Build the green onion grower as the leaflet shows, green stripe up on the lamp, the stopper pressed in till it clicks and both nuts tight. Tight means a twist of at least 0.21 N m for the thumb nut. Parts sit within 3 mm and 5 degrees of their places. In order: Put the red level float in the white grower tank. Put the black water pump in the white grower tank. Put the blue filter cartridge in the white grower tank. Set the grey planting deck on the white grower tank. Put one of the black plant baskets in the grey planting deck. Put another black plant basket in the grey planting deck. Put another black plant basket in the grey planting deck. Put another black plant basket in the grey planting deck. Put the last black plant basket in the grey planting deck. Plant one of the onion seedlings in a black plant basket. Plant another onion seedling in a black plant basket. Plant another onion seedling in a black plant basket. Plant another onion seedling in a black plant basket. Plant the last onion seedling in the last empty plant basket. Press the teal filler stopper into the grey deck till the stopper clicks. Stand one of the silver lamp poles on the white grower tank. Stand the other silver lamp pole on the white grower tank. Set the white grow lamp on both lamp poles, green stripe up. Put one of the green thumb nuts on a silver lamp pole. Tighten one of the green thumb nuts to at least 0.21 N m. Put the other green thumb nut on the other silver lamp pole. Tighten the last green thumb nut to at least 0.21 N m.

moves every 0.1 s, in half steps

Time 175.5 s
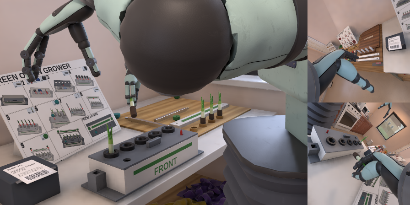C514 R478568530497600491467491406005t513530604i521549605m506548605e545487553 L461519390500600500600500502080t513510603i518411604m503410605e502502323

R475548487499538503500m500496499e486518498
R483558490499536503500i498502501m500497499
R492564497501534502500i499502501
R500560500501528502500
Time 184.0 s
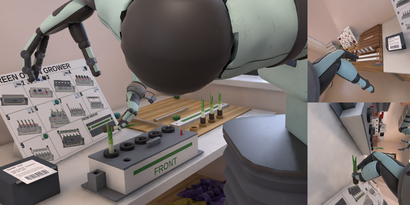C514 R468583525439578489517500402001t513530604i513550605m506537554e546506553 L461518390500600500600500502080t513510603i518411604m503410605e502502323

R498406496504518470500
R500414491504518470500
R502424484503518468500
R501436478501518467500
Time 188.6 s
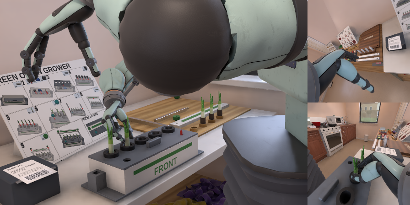C514 R476575471552573456437498423010t513524604i513556605m506538554e521509541 L461519390500600500600500502080t513510603i518411604m503410605e502502323

Rm500499506
R501494502m500499504
R490480511t500499500m500500503
R484464523m500500502
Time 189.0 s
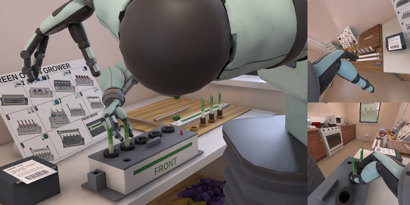C514 R475573472552573456437498423013t513522604i513557605m506537559e521508541 L461519390500600500600500502080t513510603i518411604m503410605e502502323

R498456540500492500500
R517458558501484502500m500500502
R541474572501480502500
R558490582500476500500m500500501
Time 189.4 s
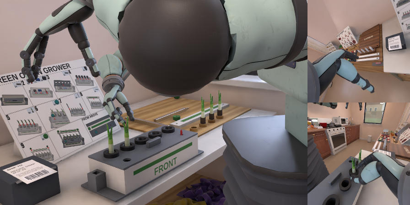C514 R478566484555574461444498417013t513521604i513557605m506537561e525502545 L461519390500600500600500502080t513510603i518411604m503410605e502502323

R565500587501476497500
R565506587502476499500m500499501
R563506588502476499500
R563504588502476499500
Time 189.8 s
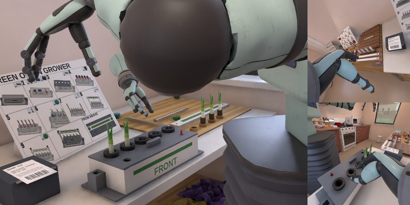C514 R492567504561574472459498409013t513521604i513557605m506537562e533498549 L461518390500600500600500502080t513510603i518411604m503410605e502502323

R561506584502476499500
R561506584502474499500
R565504587502474499500
R567502586502476499500
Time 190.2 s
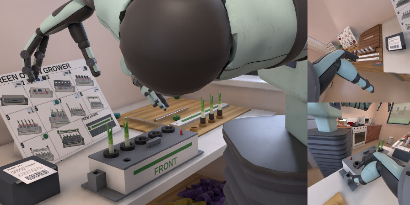C514 R506569524564575483476499403013t513521604i513557605m506536562e538495551 L461519390500600500600500502080t513510603i518411604m503410605e502502323

R569502586502476499500
R566502585502476499500
R564506585502476499500
R561512584502476499500
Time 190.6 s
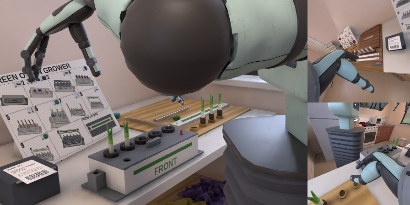C514 R520570544566575495493499400013t513521604i513557605m506536562e543493553 L461518390500600500600500502080t513510603i518411604m503410605e502502323

R556518578502476499500
R551520567502478499500
R536520543502484499500
R520518520502490499500
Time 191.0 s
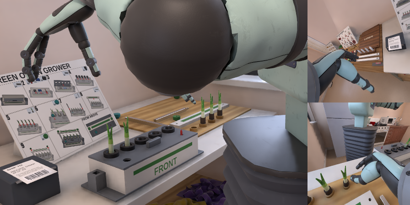C514 R530575559566575504507499400013t513521604i513557605m506536562e543496553 L461518390500600500600500502080t513510603i518411604m503410605e502502323

R509510505
R504502498
hold
hold
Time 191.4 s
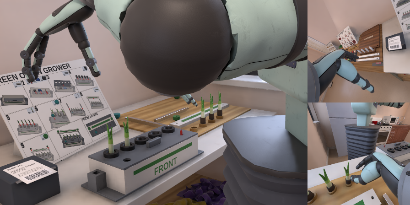C514 R531577559566574506509500400013t513521604i513557605m506536562e543497553 L461519390500600500600500502080t513510603i518411604m503410605e502502323

R511510500501498502500
R522526499499498503500
R526530499
R529528500
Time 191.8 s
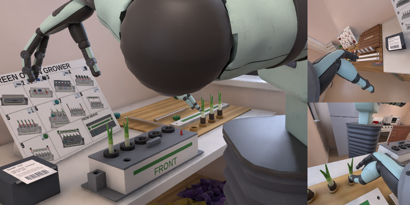C514 R535582560566575506510499401013t513521604i513557605m506536562e543500553 L461519390500600500600500502080t513510603i518411604m503410605e502502323

R524522500
R517514499
R510506498
hold
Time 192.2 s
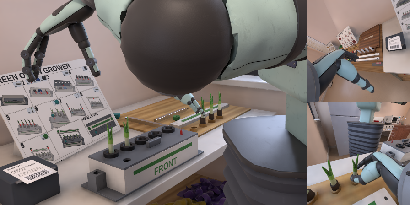C514 R538586560566575506510499401013t513521604i513557605m506536562e544502553 L461519390500600500600500502080t513510603i518411604m503410605e502502323

hold
R502496499t500502500i500497500
Rt500504500i500495500
Rt500504500i500495500
Rt500504500i500495500
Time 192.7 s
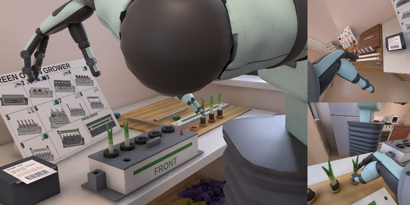C514 R538586560566575506510499401007t513525604i513553606m506536562e544502553 L461519390500600500600500502080t513510603i518411604m503410605e502502323

Rt500504500i500494500
Ri501494500
Rt500504500i501494500
Rt500502500i501497499
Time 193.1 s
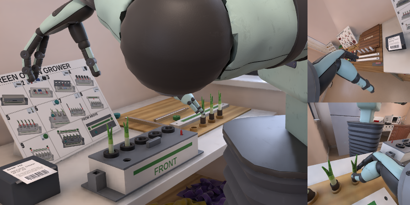C514 R538586560566575506510499401003t513527605i514549606m506536562e544502553 L461519390500600500600500502080t513510603i518411604m503410605e502502323

Rt500506498i501493497m500500499
Rt501510496i502490495m500500497
Rt501511496i501490496
Ri501490496m500500497
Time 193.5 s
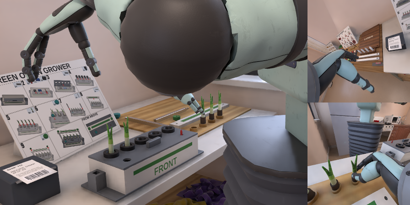C514 R538586560566575506510499401001t513528604i514547605m506536560e544502553 L461519390500600500600500502080t513510603i518411604m503410605e502502323

Rm500500497
hold
Rm500500497
R504492498
R503474497
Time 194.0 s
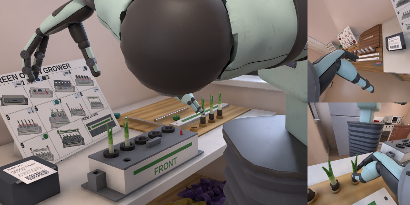C514 R538585560566575506510499401001t513528604i513547605m506537556e544501553 L461519390500600500600500502080t513510603i518411604m503410605e502502323

R498454490500502500500m500500498
R482448464500514500500
R464452439499524498500
R453458424499528498500i502490497m500501498
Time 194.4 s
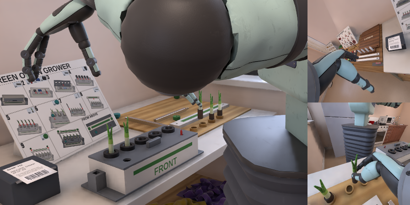C514 R534576553566575501501500400001t513528604i513547605m506537555e547494554 L461518390500600500600500502080t513510603i518411604m503410605e502502323

R450462417500530500500
R448466416500532500500
R449470415498532501500
R449470415498532501500e495488498
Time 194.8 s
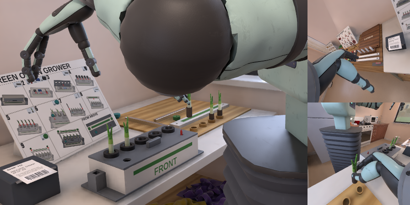C514 R522569534565575486479500402002t513528604i514547606m506538553e549490554 L461519390500600500600500502080t513510603i518411604m503410605e502502323

R449470415498530501500e492486497
R449470415498530501500
R448470416498532501500
R448470416498532501500
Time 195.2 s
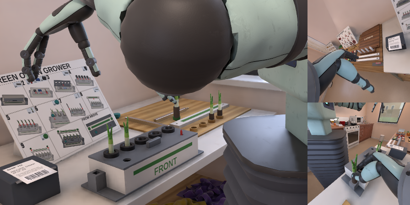C514 R510563516560575472458500409002t513528604i514547606m506538553e547487554 L461519390500600500600500502080t513510603i518411604m503410605e502502323

R448470416498532501500
R448472416498532501500
R448476416500532500500
R449484413500532500500
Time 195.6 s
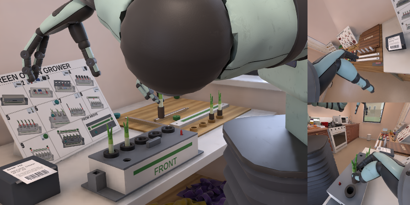C514 R497557498553575459438501421002t513528604i514547606m506538553e545487553 L461519390500600500600500502080t513510603i518411604m503410605e502502323

R451494414499534503500t502510497
R459512428499534503500
R469530446499528503500
R483534471499520503500
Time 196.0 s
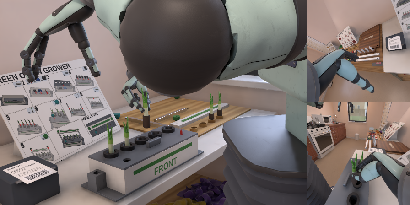C514 R488560482542575448422500437002t514528604i514547606m506538553e540491552 L461519390500600500600500502080t513510603i518411604m503410605e502502323

R495528489
R500514496500504500500
hold
R502498499
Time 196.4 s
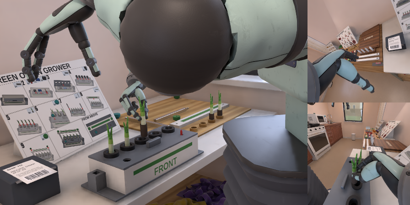C514 R487564481539575446419500441002t514528604i514547606m506538553e538494551 L461518390500600500600500502080t513510603i518411604m503410605e502502323

hold
hold
R496496500505502502500
R492498501509502505500
R494514501
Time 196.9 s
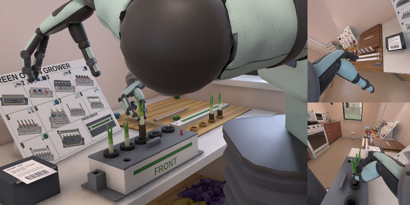C514 R485565481537577448419500442002t514528604i514547606m506538553e538493551 L461519390500600500600500502080t513510603i518411604m503410605e502502323

R497528499
R499534498
R502532499
R502526499
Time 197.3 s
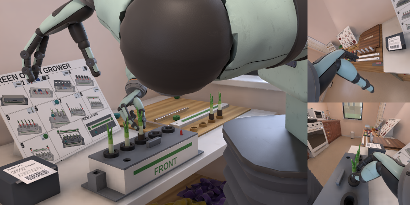C514 R485572481537577448419500442002t514528604i514547606m506538553e536498550 L461519390500600500600500502080t513510603i518411604m503410605e502502323

R502518499t502508498i501492497
R504508498t501503499i500497499
Rt500499500i500501500
Ri500501500
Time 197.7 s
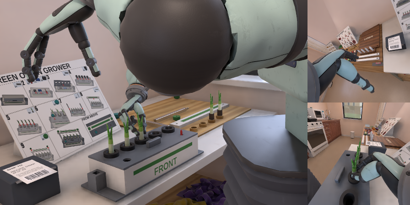C514 R485575481537577448419500442003t514527604i514548606m506538553e536500550 L461519390500600500600500502080t513510603i518411604m503410605e502502323

Rt500498500i500502500
Rt500498500i500502500
Rt500494500i500507500m500500501
Rt499493500i499509500m500500503
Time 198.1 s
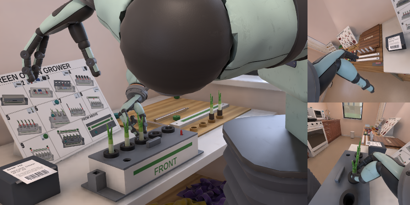C514 R485575481537577449419500442007t514525604i514551606m506538553e536500550 L461519390500600500600500502080t513510603i518411604m503410605e502502323

Rt499495500m500500505
Rt499498500m500500505
Rm499500505
Rm499499504
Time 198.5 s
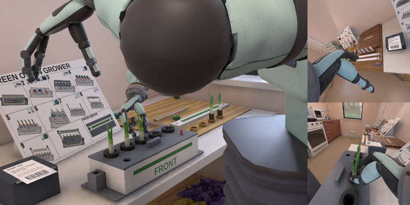C514 R485575481537577449419500442016t513520604i513559606m506537559e536500550 L461519390500600500600500502080t513510603i518411604m503410605e502502323

R500494500m500499503
R493480510m500499502
R489464525500498500500
R502458545500490500500m500500501
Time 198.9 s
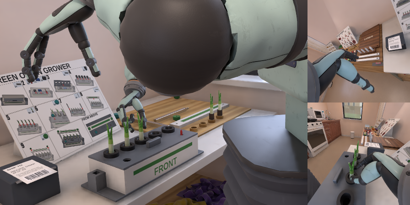C514 R483571484537577449419500441015t513520604i513559606m505536562e536497551 L461519390500600500600500502080t513510603i518411604m503410605e502502323

R522460565500480500500
R544476575500472500500
R558492582499470498500
R565502587499468498500
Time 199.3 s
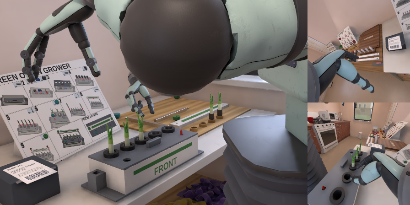C514 R492566501546577456431500428015t513520604i513559606m505536562e543492553 L461518390500600500600500502080t513510603i518411604m503410605e502502323

R566504589499468498500
R564504585499468498500
R561504584499468498500
R562506586501468497500
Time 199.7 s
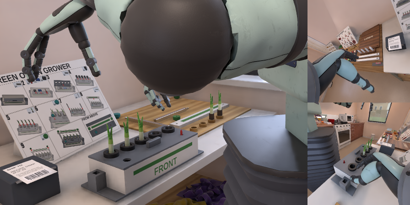C514 R506568521555577467450499414015t513520604i513559606m505536562e547490554 L461519390500600500600500502080t513510603i518411604m503410605e502502323

R564508585501468497500
R566508585501468497500
R565508583501468497500
R563506584501468497500
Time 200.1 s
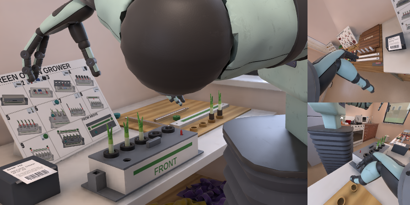C514 R520570540562576481471499404015t513520604i513559606m505536562e548491554 L461518390500600500600500502080t513510603i518411604m503410605e502502323

R562504582501468497500
R561506584501466497500
R562508586501466497500
R557514580501470497500
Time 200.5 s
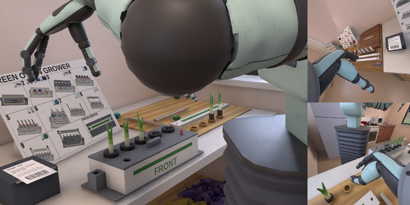C514 R533571560565576496494499400015t513520604i513559606m505536562e548494554 L461519390500600500600500502080t513510603i518411604m503410605e502502323

R549518566501472497500
R534520542501478497500
R517520519502486499500
R507512506
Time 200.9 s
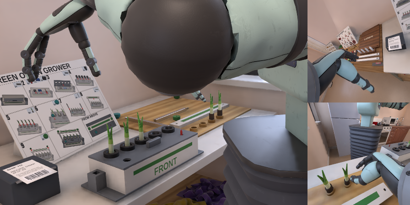C514 R540576571566575505509499400015t513520604i513559606m505536562e546499554 L461518390500600500600500502080t513510603i518411604m503410605e502502323

hold
hold
hold
R514510498e496506500
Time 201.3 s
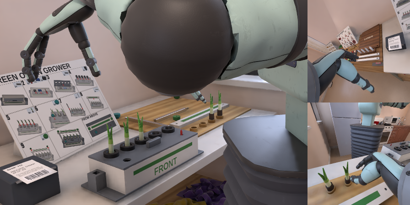C514 R541577571566575506510500400015t513520604i513559606m505536562e546499554 L461518390500600500600500502080t513510603i518411604m503410605e502502323

R526524499e497512499
R529528500
R529528500
R523522498500500500500
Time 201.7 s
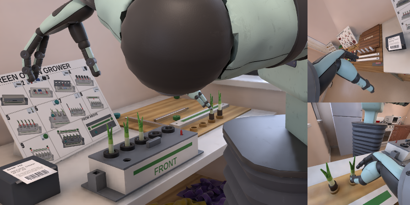C514 R547584571566575506510499400015t513520604i513559606m505536562e546502554 L461519390500600500600500502080t513510603i518411604m503410605e502502323

R515514500
R508504499
hold
hold
Rt500502500i500496499
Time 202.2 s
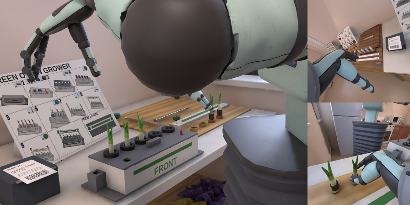C514 R548586571566575506510499400015t513520604i513559606m505536562e546504554 L461519390500600500600500502080t513510603i518411604m503410605e502502323

Rt500504500i500493499
Ri500494500
Rt500504500
Rt500503500i500496500
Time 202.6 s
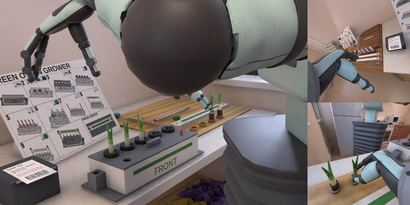C514 R548586571566575506510500400008t513524604i513553606m505536562e546504554 L461519390500600500600500502080t513510603i518411604m503410605e502502323

Rt500503500i500495500
Rt500503500i501495500
Rt500504500i501495500
Rt500504500i501495500
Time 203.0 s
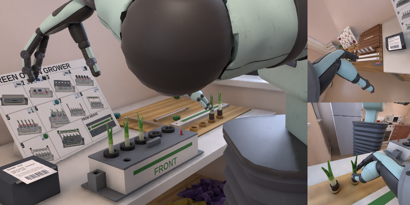C514 R548586571566575506510500400003t513527604i514549606m505536562e546504554 L461519390500600500600500502080t513510603i518411604m503410605e502502323

Rt500502499i500496498
Rt500506498i501492497m500500498
Rt501510496i502489495m500500497
hold
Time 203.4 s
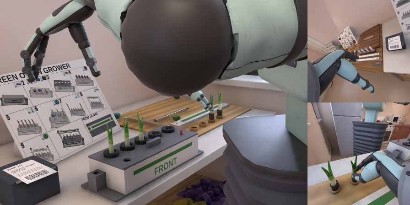C514 R548586571566575506510500400002t513527604i514547605m505536560e546504554 L461519390500600500600500502080t513510603i518411604m503410605e502502323

Rt501511497m500500497
Rm500500497
hold
Rm500500497
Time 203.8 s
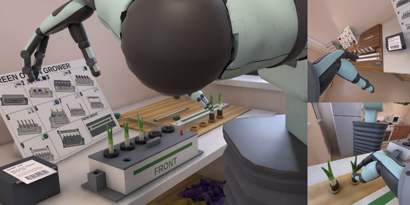C514 R548586571566575506510500400001t513528604i514547605m505536557e546504554 L461519390500600500600500502080t513510603i518411604m503410605e502502323

R502494499
R502476499
R499458492500502500500t502510497m500500498
R482452464500514500500
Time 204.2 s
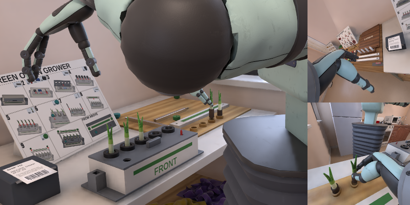C514 R547580570566575505508500400001t513528604i514547605m505537555e548500554 L461519390500600500600500502080t513510603i518411604m503410605e502502323

R464456437500524500500
R453464424499528498500m500501499
R449472420499530498500
R448474418500532500500
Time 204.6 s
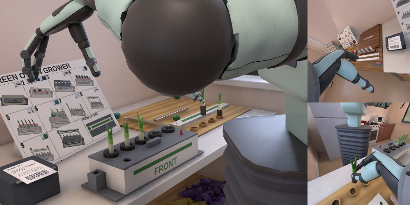C514 R536573553566574492487501401002t513528604i514547605m505537553e550492555 L461519390500600500600500502080t513510603i518411604m503410605e502502323

R448474418498532501500
R449474415498532501500
R449474415498532501500
R449472415498530501500
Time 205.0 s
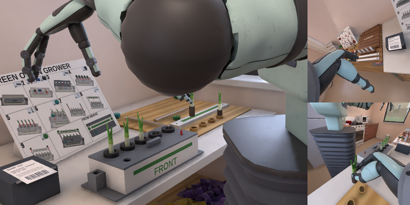C514 R524568535563575477465500406002t513528604i514547605m505538553e552487555 L461518390500600500600500502080t513510603i518411604m503410605e502502323

R449472415498530501500
R448476418498532501500
R448478418498532501500
R448480418498532501500
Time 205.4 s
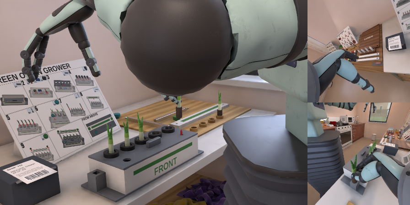C514 R512563516556574463445500417002t513528604i514547605m505538553e552485554 L461519390500600500600500502080t513510603i518411604m503410605e502502323

R448482418501532502500
R449482415501532502500
R449486415499534503500
R453498424498532501500
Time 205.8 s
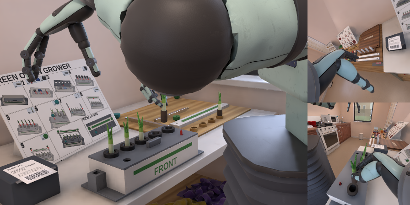C514 R500561498546575452427500432002t513528604i514546605m505538553e550485554 L461519390500600500600500502080t513510603i518411604m503410605e502502323

R463508440498528501500
R477516462499520503500
R493518484501510502500
R502512495
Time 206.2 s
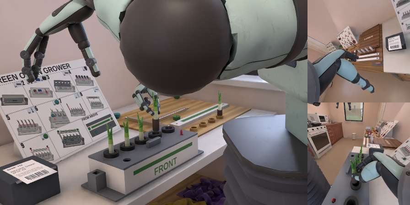C514 R495565491540575446420500441002t513528604i514546605m505538553e547489554 L461519390500600500600500502080t513510603i518411604m503410605e502502323

R504502498500502500500
hold
hold
R497496497508502499500t502511497i500491497m500500499
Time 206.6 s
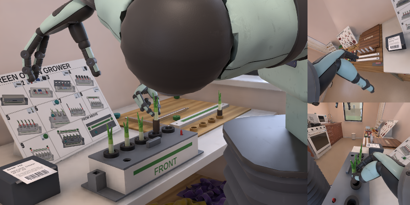C514 R495565491539575447419501441002t513528604i514546605m505538553e547489554 L461518390500600500600500502080t513510603i518411604m503410605e502502323

R492496497514502498500
R497508497e488496497
R501524497504500498500
R503532497502500499500
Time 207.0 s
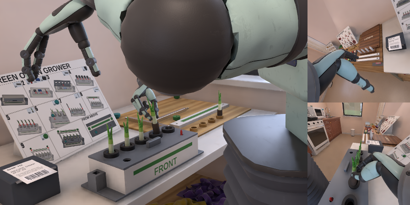C514 R494569491540577451419506442000t515532603i514544605m505538552e545489553 L461518390500600500600500502080t513510603i518411604m503410605e502502323

R504534498
R502526499t498505498i501493497
R503516501
R502506499t498500499i500499499m500500502
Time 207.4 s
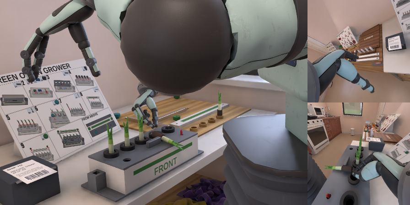C514 R494574491540577451419505442000t514533603i514542604m505537552e543493553 L461519390500600500600500502080t513510603i518411604m503410605e502502323

Rt498492501i499509501m500499504
Rt499488502i499516502m500499508
Rt499488502m500499505
Ri499510501
